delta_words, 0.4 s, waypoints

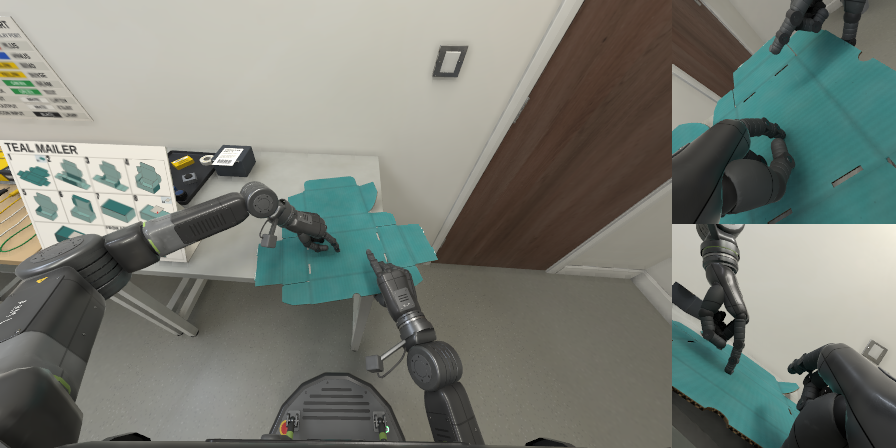R 95 506 282, -23 64 73, -19 -77 61, 72, tips 16 -12 123, 16 105 124, 6 43 74, -10 40 66, -22 39 60. L -60 524 373, 2 100 1, -99 2 -16, 0, tips 33 -78 95, 29 -111 121, 6 -40 64, -10 -38 59, -22 -37 55. Base. Camera 1383, 0 74 67, 100 0 0

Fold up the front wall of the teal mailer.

R left 1 up 26 away 2 tipnear 1 close 13t499502501i500500500m500500501r500500500l500500500 L left 1 down 3 near 1 tipleft 1t500500500i500504502m500500500r500500500l500500500 B500500500
